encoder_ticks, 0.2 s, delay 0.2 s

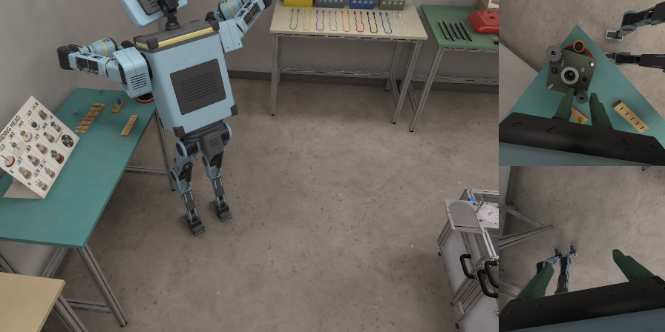R joints -11 117 19 135 98 -64 54, 330 -332 992, 0 1 -100, 0 -100 -1, 110. L joints 113 41 -104 128 -95 79 166, 358 150 948, 0 0 -100, -98 19 0, 29. Torso joints 467. Base. Camera -1572 639 2107, 61 -38 -70, -55 -84 -2
1921,3380,2262,3585,3168,1322,2667,110,3330,2517,861,3501,971,2944,3933,29,467,0,0,2048

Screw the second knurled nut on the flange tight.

1921,3380,2262,3585,3168,1322,2667,110,3329,2517,861,3501,971,2944,3934,0,467,0,0,2048
